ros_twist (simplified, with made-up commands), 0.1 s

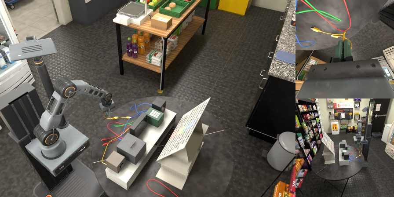R 116 445 175, 0 3 -100, -34 -94 -2, 3. Base. Camera 1055 -322 1535, -42 56 -72, 79 61 1

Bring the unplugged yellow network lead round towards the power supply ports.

twist: {linear: {x: -0.018, y: -0.057, z: -0.065}, angular: {x: -0.03, y: 0.00, z: 0.07}}
gripper: {position: 0.000}
cmd_vel: {linear: {x: 0.000, y: 0.000}, angular: {z: 0.00}}
